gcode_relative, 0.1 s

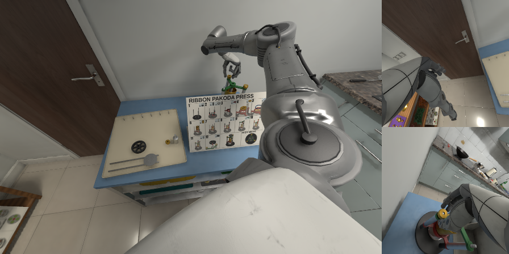R 605 -685 226, 0 1 -100, -71 -70 0, 30, tips 15 28 134, 26 75 135, 7 74 135, -11 46 62. L 582 313 465, 0 0 -100, -100 0 0, 104, tips 9 10 133, 25 -112 135, 7 -113 135, -11 -113 131. Base. Head -35 50. Camera 118 -45 641, 52 -37 -77, -57 -82 0

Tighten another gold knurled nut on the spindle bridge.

T1 G91 G1 X0.0 Y0.0 Z0.0 A0.0 B0.0 C0.0 S33.2
T1 M100 (ring) 0.0 0.3 1.3
